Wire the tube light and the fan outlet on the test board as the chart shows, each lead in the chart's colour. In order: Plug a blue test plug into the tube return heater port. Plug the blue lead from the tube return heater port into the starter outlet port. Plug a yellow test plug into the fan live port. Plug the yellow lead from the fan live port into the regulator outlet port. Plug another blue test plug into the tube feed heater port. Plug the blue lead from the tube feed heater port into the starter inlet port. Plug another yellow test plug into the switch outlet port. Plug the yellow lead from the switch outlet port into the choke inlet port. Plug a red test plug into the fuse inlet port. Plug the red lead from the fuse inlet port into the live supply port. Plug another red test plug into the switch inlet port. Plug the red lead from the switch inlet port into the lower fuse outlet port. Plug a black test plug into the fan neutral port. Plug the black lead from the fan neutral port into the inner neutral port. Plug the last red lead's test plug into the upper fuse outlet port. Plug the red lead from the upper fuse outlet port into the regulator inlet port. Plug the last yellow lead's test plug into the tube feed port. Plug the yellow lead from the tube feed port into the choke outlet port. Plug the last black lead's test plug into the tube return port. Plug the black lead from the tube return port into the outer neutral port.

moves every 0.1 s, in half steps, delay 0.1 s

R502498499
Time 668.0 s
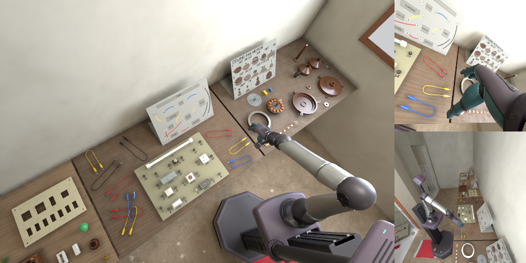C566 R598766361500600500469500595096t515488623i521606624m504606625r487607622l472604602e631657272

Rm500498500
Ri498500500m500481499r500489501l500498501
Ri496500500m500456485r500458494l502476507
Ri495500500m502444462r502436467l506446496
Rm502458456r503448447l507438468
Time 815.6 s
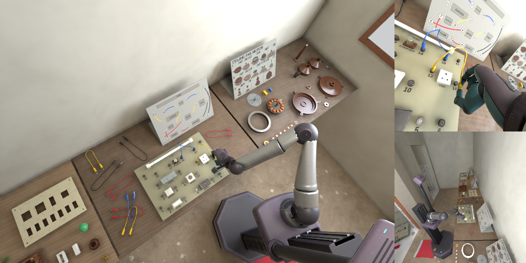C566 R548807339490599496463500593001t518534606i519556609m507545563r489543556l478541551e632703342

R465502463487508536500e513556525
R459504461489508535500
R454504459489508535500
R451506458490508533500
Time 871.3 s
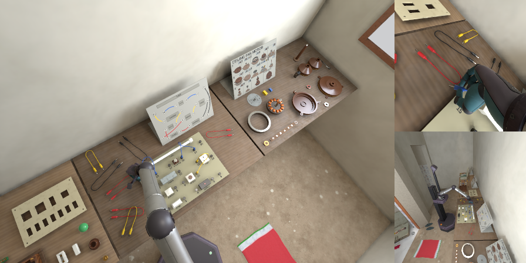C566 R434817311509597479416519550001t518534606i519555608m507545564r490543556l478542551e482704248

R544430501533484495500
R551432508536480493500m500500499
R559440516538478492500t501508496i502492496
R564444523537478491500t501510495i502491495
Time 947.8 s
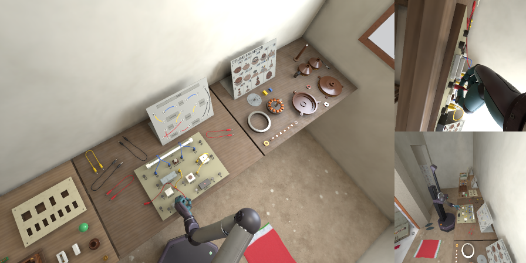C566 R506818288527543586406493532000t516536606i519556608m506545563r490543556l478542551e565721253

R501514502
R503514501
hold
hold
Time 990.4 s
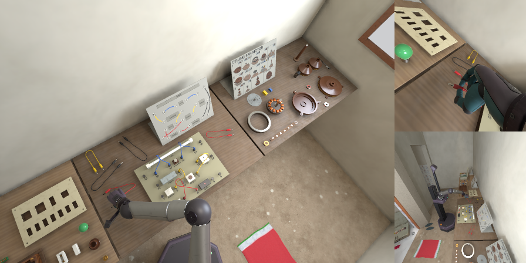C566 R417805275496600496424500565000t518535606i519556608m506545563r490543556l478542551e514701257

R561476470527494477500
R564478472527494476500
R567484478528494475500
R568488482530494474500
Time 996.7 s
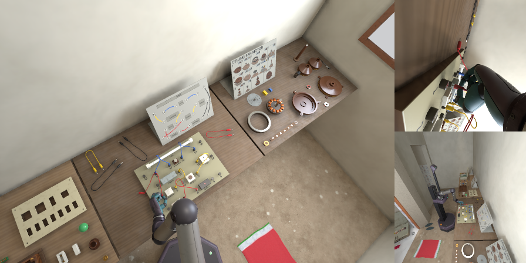C566 R474817290545544578414498551000t517536606i519556608m506545563r490543556l478542551e502711260

R502510499
R502512499
R502512499
R502512499
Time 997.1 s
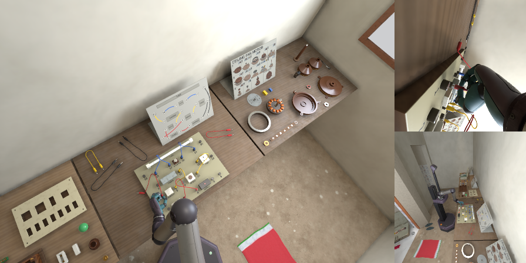C566 R474817290545544578414498551000t516536606i519556608m506545563r490543556l478542551e502711260

R502514499
hold
R504514500
R503498501
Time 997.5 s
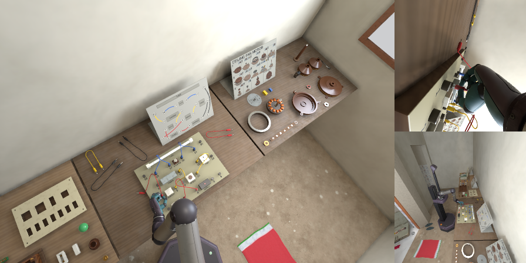C566 R474818290545544578414497551000t515536606i519556608m506545563r490543556l478542551e501712261

hold
R503498501
hold
hold
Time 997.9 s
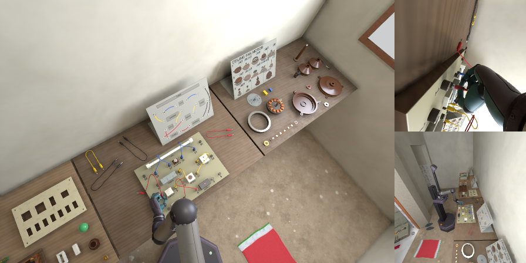C566 R474818290545544577414498551000t516536606i519556608m506545563r490543556l478542551e502711260

hold
R504500498
R505502496
R505504496
R505506496
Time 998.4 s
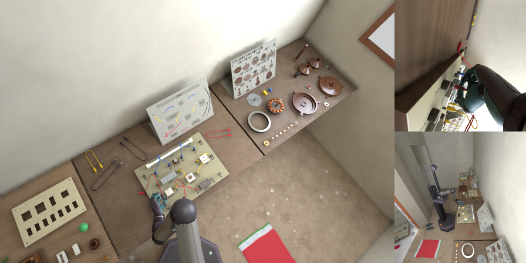C566 R474818290545544578414498551000t516536606i519556608m506545563r490543556l478542551e501712260

R505508496
R504510498
R504510498
R504512498
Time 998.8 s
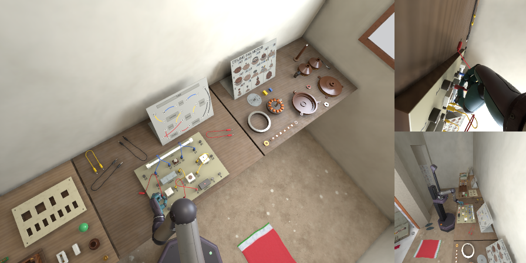C566 R474818290545544578414497551000t516536606i519556608m506545563r490543556l478542551e501712260

hold
R506514498
R506514498
R504514498
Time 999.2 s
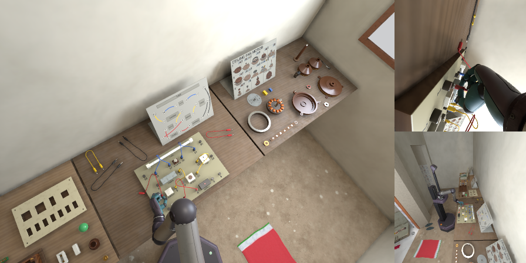C566 R474819289545544578414497551000t515536606i519556608m506545563r490543556l478542551e501713261

hold
R503510497
hold
hold
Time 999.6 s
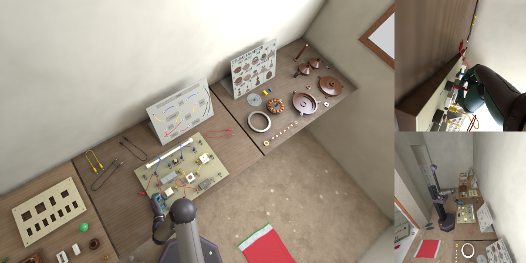C566 R474819289545544578414497551000t515536606i519556608m506545563r490543556l478542551e501713261

R504504498t503515492i503485490
R504498498t501506497i501494497
R504496498t500499500i500501500
R504494498t500497501i499503500
R503490497t500495501i499505500
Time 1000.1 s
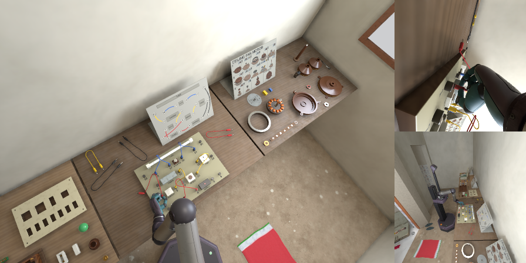C566 R474819289545545577414498551001t515535606i518557608m506545563r490543556l478542551e501713261

R501486491t501493500i499507499m500499504r500499502l500500502
R496480485t502495501m500500506r500498506l501498505
R491474480t502499500i500503500m500500506r500498504l501497505
R489462479m500500506r500499506l501498505
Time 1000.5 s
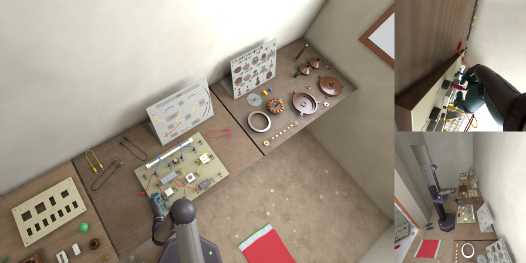C566 R474817288545544577414498551011t516528607i518564607m506544567r490541560l478541554e500710260

R488452477i500499500m500499505r500499505l500500503e504460483
R489444474m500499504l500500502
R490446476l500500502
R495460483r500500501
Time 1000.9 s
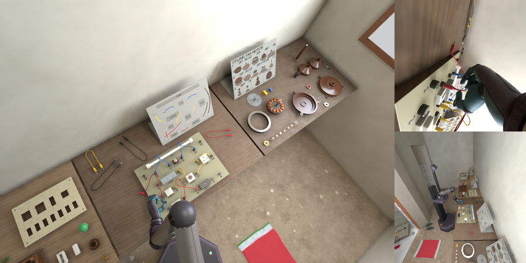C566 R472809284545544577414498551009t517530607i518564608m506543573r490540565l478539558e501703256

hold
hold
hold
hold
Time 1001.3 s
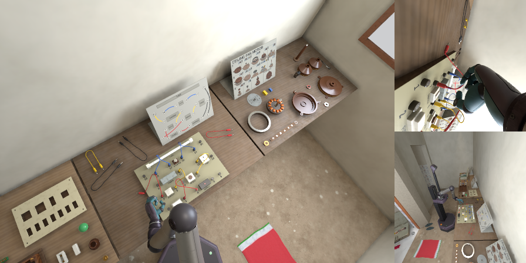C566 R471805283545544577414498551008t517530607i518564608m506543574r490540566l478539559e501701255

R490496491495506504500t501499500i500501500
R476494484492510506500
R457490475485518511500t500499500e493492494
R445488469480524513500
R439488470477528518500
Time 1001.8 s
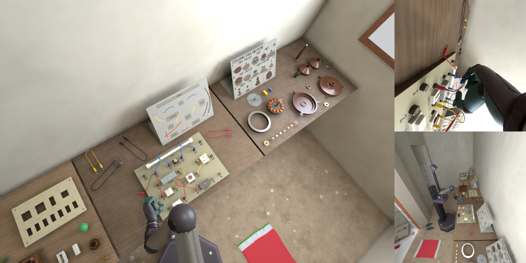C566 R467805281547549573417498555010t518529606i518565608m506543574r490540566l478539559e500700254

R437488470477530518500
R442490477478530520500
R449490483478530520500
R459494489479530522500e508508508
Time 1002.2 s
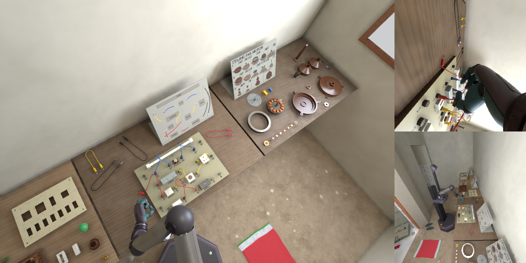C566 R456804275553564556429498570010t517529607i518565608m506543574r490540566l478539559e498699253

R465498493480530524500
R467502505482530523500
R469506513484532524500
R469510524487532525500
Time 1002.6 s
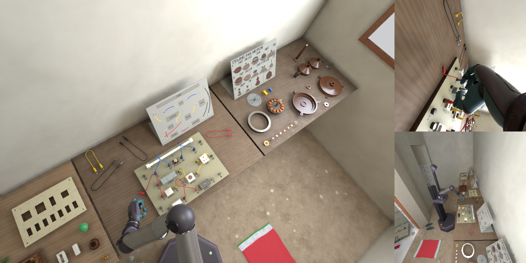C566 R450804274552576539442498582010t517529607i518565608m506543574r490540566l478539559e499701255

R470516530487532525500
R472520536489532526500
R474522541489532526500
R478526544492530527500e512542523
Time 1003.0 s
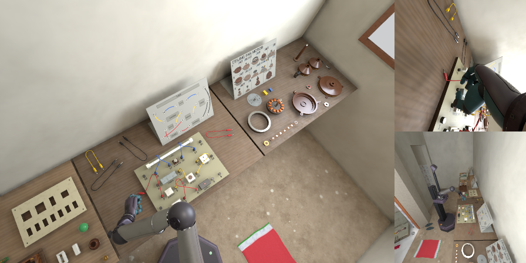C566 R444807279546585524459497591010t517529607i518565608m506543574r490540566l478539559e500706258

R478528544492530527500
R481532543493528529500
R487532540494528531500
R503536542494526533500
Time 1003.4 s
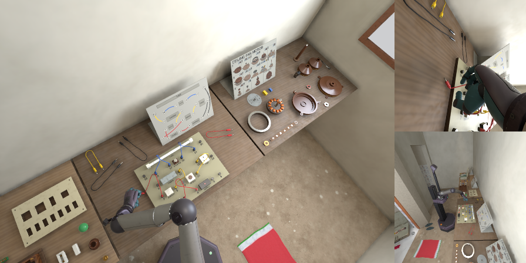C566 R440813286536593512476497597010t517529607i518565608m506543574r490540566l478539559e502713261

R516538543494524533500
R526544535495518528500
R525546524497512523500
R519542509
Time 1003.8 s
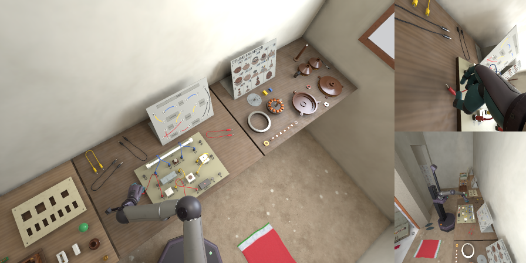C566 R441820292520598505489497599010t517529607i518565608m506543574r490540566l478539559e509718264

R513532501499502509500
R507518497
R506508498
hold
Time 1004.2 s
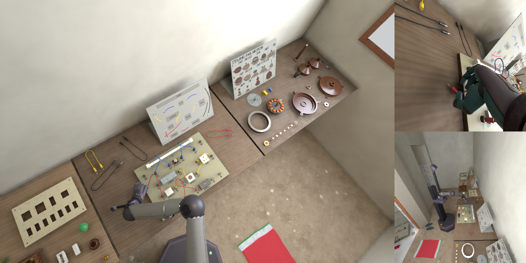C566 R443825293515599505491497600010t517529607i518565608m506543574r490540566l478539559e511720265

hold
hold
R504500498
R503502497502498499500
R504506494
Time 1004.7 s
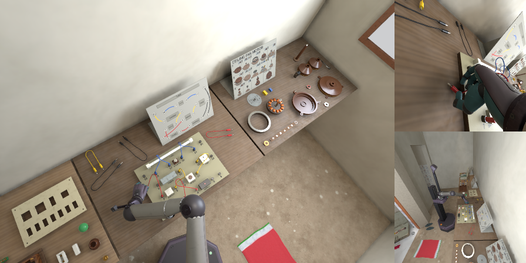C566 R443825293515599505491497600010t517529607i518565608m506543574r490540566l478539559e511720265

R501508493501498497500
R502510495501498497500
R502512495e497516503
R503514497
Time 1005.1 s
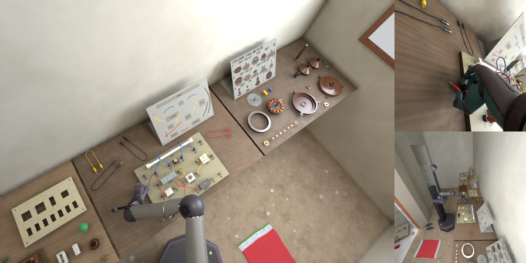C566 R443827292516598505490496599010t517529607i518565608m506543574r490540566l478539559e510721265

R503514497
R504512498
R502508499
R502504499
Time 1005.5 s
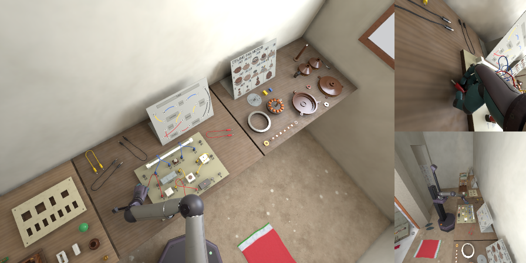C566 R444829292517598506489496599010t517529607i518565608m506543574r490540566l478539559e510723266

R502502499
hold
hold
hold
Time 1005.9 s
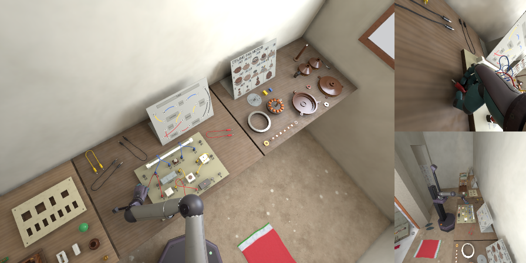C566 R444830292517598506489496599010t517529607i518565608m506543574r490540566l478539559e510724266

R502500499t500505500i500495500
hold
Ri500495500
R502500499t500502500i500495500
Ri501495500
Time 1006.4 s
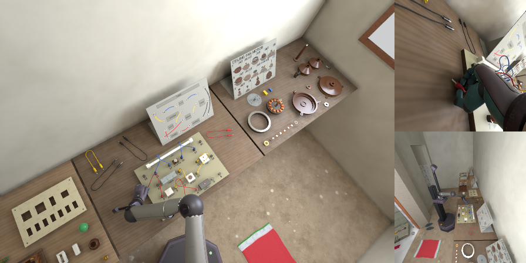C566 R444830292517598506489496599003t517534607i518560608m506543574r490540566l478539559e509724266

Rt500499500i500499500
Rt501501498i501497498m500500499r500500499l501500499
Rt501503498i501496498m500500497r500500497l501500497
hold
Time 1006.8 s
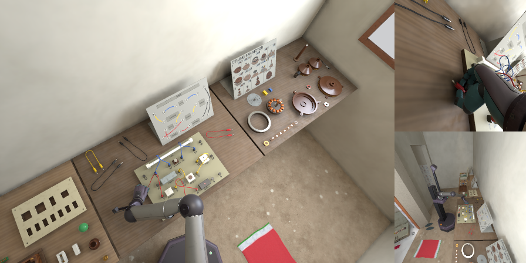C566 R444830292517598506489496599002t518533606i519558608m506543573r490540565l479539559e509724266

Rm500500497r500500497
Rm500500497r500500497l500500498
Rt500503499m500500497l500500498
Ri500496498m500500497r500501498
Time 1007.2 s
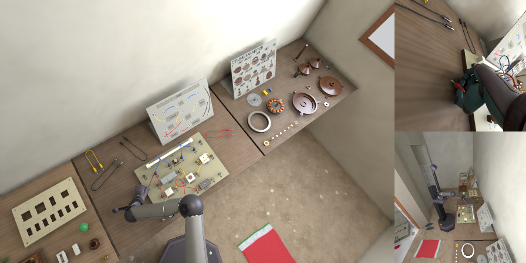C566 R444830292517598506489496599001t518534606i519557608m506543569r490540562l479539556e509724266

Rm500501498r500501498l500501498
hold
R498498496500498500500
R494496492498496501500
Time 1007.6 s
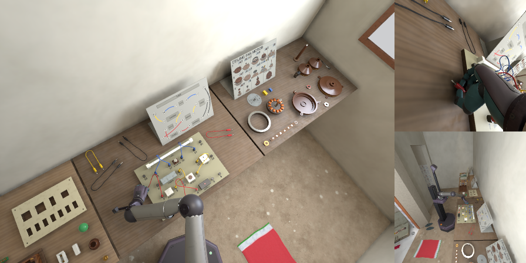C566 R444830292517598506489496599001t518534606i519556608m507544567r490541559l478540554e509724266

R487494486498494501500
R482494484496490502500
R477494482496488502500
R476494480496488502500
